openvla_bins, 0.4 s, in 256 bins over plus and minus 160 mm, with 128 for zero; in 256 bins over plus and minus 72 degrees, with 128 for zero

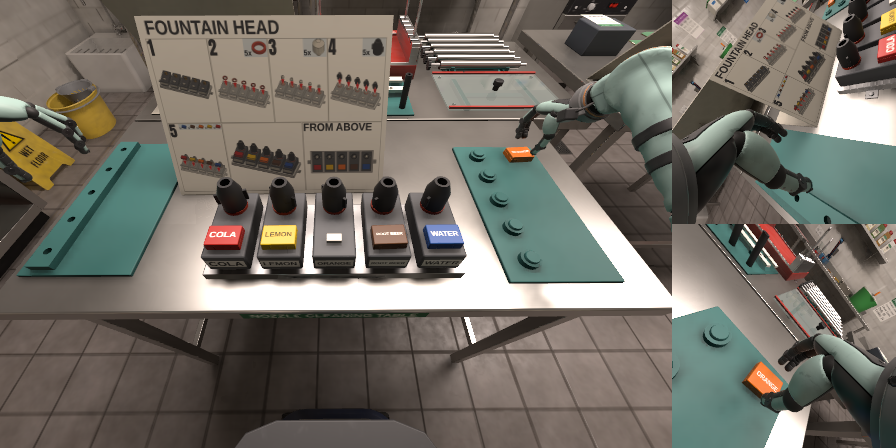R 425 -182 567, 0 59 81, -7 -81 58, 44, tips 12 11 104, 18 67 105, 3 67 105. L -417 -95 377, 0 58 81, -57 67 -48, 63, tips 13 -1 105, 18 -77 106, 4 -77 105. Base. Head 0 37. Camera 404, 0 -59 -81

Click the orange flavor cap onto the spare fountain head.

127 139 143 128 128 128 154 128 128 128 128 128 128 128 128 128 128 128 128 128 128 128 200 128 128 128 128 128 128 128 128 128 128 128 128 128 128
